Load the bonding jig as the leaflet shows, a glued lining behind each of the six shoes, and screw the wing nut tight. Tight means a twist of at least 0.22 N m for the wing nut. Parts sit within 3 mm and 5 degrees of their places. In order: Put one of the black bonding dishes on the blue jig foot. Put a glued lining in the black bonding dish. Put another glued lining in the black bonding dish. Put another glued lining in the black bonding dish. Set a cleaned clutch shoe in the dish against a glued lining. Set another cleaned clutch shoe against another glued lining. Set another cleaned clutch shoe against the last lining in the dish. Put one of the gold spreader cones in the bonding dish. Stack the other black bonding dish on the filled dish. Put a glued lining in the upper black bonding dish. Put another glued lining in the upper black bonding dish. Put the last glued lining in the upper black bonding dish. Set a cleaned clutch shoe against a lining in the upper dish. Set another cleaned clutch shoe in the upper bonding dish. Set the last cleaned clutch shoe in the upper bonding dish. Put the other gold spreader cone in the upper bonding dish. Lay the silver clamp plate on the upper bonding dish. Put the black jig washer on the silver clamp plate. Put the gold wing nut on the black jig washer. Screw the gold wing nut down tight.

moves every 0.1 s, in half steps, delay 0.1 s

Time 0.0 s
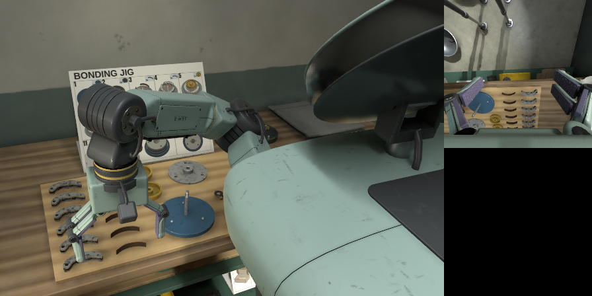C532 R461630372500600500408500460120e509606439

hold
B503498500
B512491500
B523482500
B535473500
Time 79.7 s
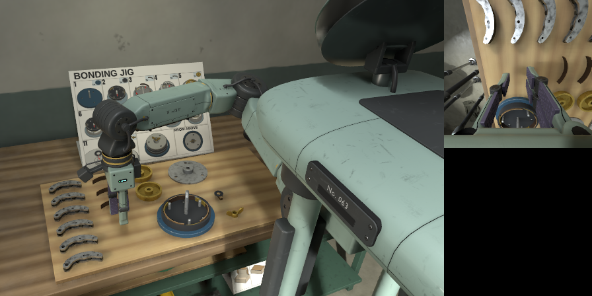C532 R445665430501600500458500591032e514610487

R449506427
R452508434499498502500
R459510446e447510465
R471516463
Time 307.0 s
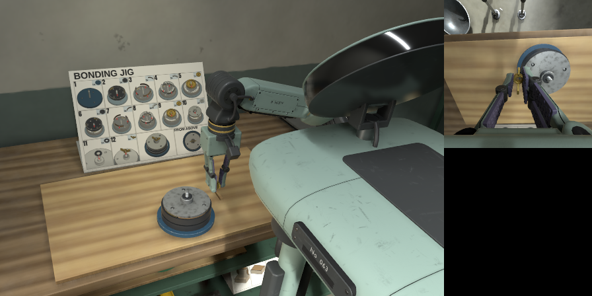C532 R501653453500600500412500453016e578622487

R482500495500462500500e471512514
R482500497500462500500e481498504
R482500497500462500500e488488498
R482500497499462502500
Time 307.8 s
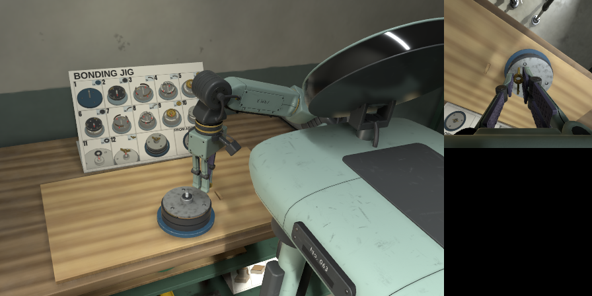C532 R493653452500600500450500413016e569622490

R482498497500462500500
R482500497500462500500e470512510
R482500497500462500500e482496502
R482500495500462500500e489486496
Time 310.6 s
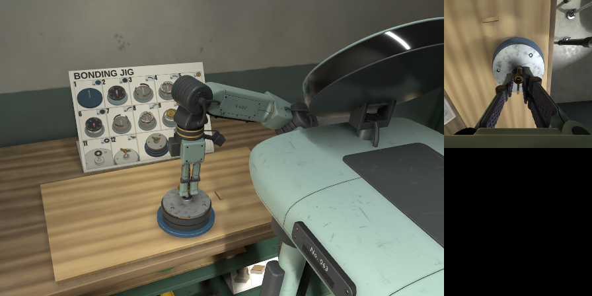C532 R484656450500600500534500406016e554630495

R500504500e514478492
R501504498e514482492
hold
R500502500
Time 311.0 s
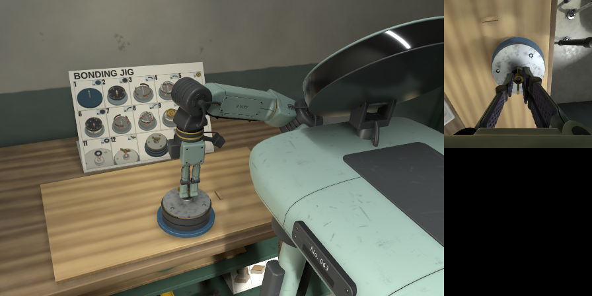C532 R484657450500600500533500406016e557626493

hold
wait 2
R500502500
hold
R500504500
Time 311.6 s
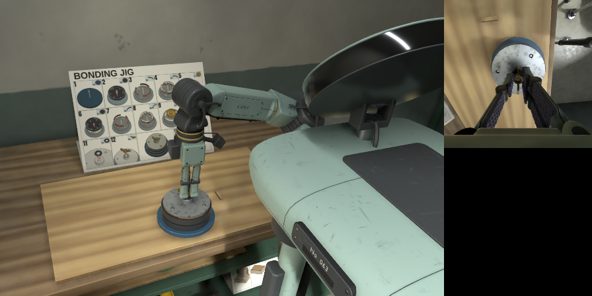C532 R484657450500600500534500406016e557627494

R500504500
R500506500
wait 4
R500506500500522500500
R500506500500546500500
R500506500500574500500e529454479
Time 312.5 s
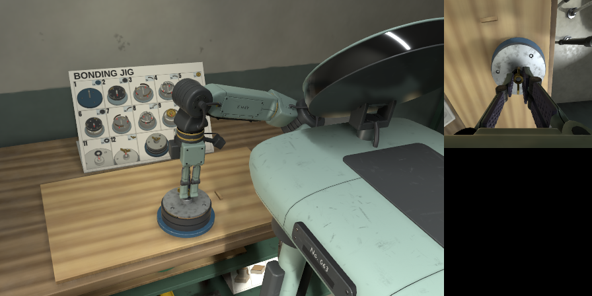C532 R484657450500600500529500404016e557626493

R500506500498594499500
R500506500498606499500e526454476
R500506500500608500500e514476486
R500506500500608500500e505492493
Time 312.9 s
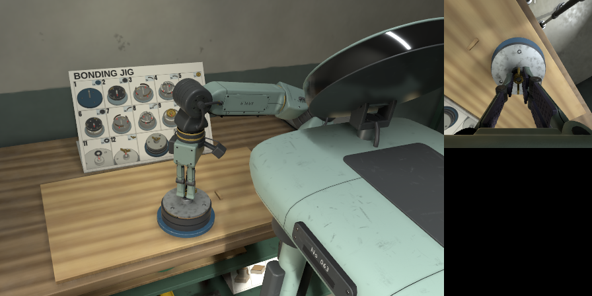C532 R484658450500600500460500408016e564615488

R500506500500610500500e500502500
R500506500498610499500e499504502
R499506502498608499500e500500500
R499506502500610500500e501498498
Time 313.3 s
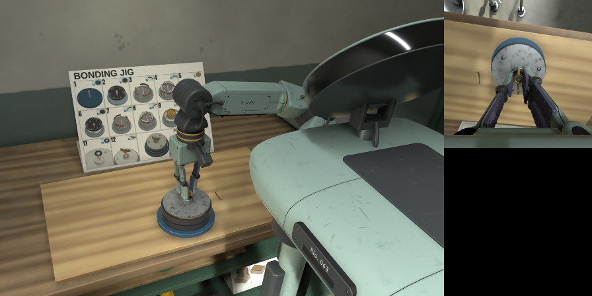C532 R484658449500600500407500462016e564615488

R499506502500610500500e499502502
R499506502500608500500e499504502
R499504502500608500500e501500498
R499504502501608498500e503498497
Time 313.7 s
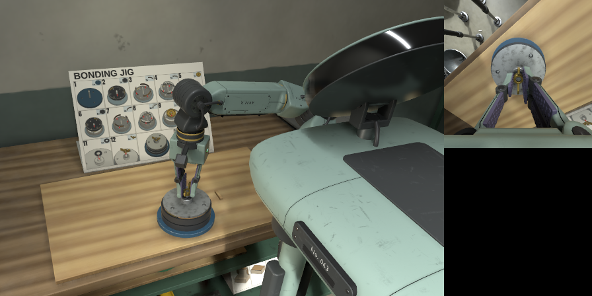C532 R484658449500600500407500537016e564615488

R501504503501608498500e500500500
R501504503500610500500e499502502
R501504503500610500500e502498501
R501504503501610498500e503496497
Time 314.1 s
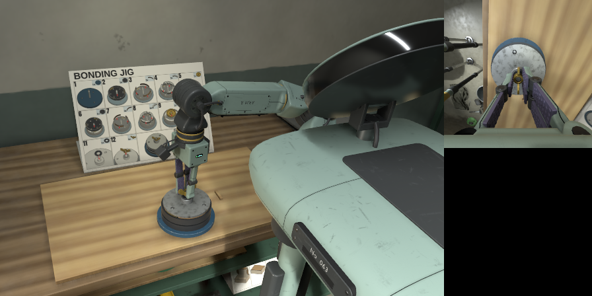C532 R484658449499600500459500591016e564615488

R501504503501610498500e498502499
R501504503501612498500e495510507
R501504503501610498500e495508507
R502504501501608498500e500500500
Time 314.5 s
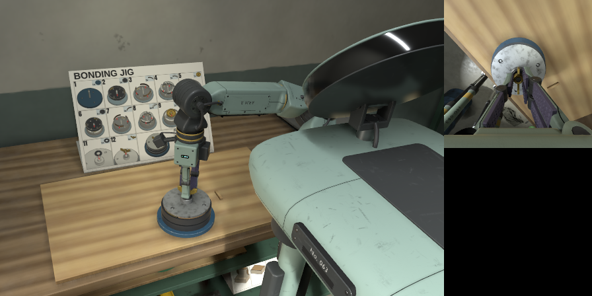C532 R484658449500600500535500594016e563615488

R504504501500608500500e503498497
R504504501498608499500e502502501
R502504501499608497500e499504502
R502504501499610497500e500498500
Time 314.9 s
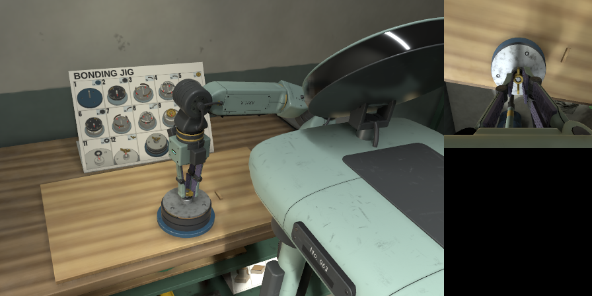C532 R484658449499600500590501544016e564615488

R502504501501610498500e501496498
R502504501501608498500e500500500
R502502501499604497500e508486490
R502502501498586499500
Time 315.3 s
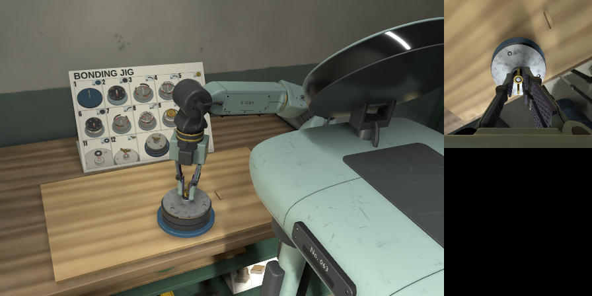C532 R484658450500600500595500470016e564614487

R502502501500566500500
R502502501501534498500e507482488
R502502501501514498500
hold
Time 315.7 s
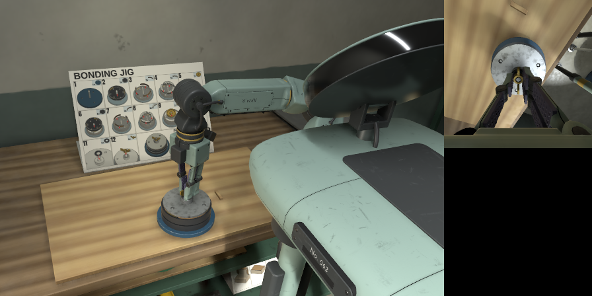C532 R484658450500600500577500436016e567609484

hold
R502502501500500500540
R502502501500500500540
R502502501500500500540
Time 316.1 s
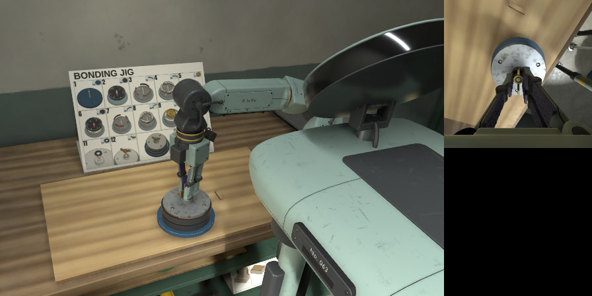C532 R484658450500600500576500435018e567609484

R500500500500500500538
hold
hold
hold
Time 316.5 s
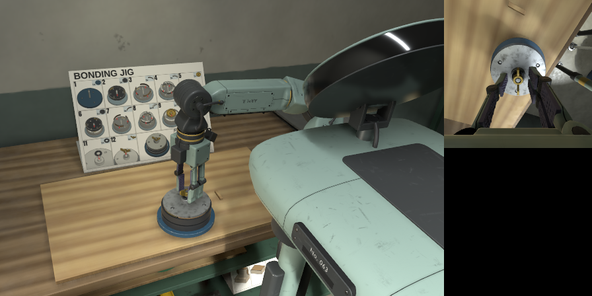C532 R484658450500600500576500435049e567609484

hold
R500500500500496500500
R500500500500484500500
R500498500500466500500
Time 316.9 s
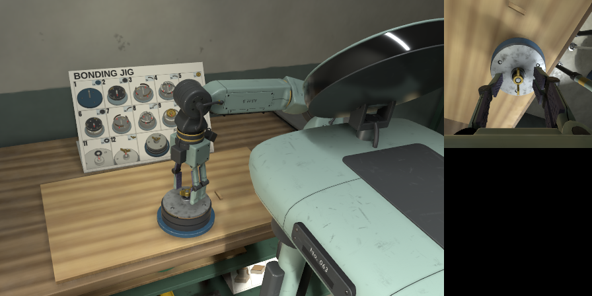C532 R484658450500600500577500437058e567610485

R500498500500432500500
R500498500500404500500e466560538
R500500500500390500500
R500502500500386500500e468550526
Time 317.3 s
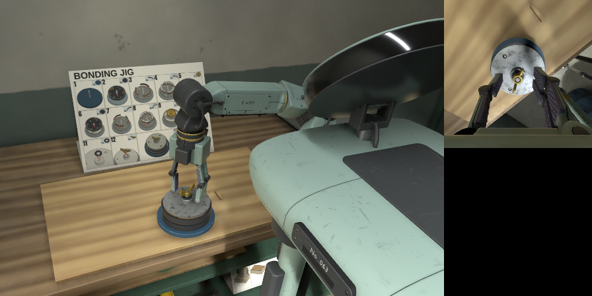C532 R484658450500600499597500475058e563617489

R500502500503386499500e480528512
R500500500502386501500e490510505
R500500500500386500500e498500499
R500500500500384500500e506490496
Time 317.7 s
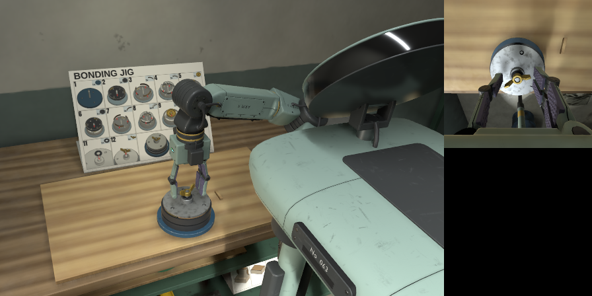C532 R484658450500600500578500562058e558624493

R500500500500388500500e504492495
R500498500500386500500e498500499
R500500500500386500500e495506502
R500500500500386500500e497502501
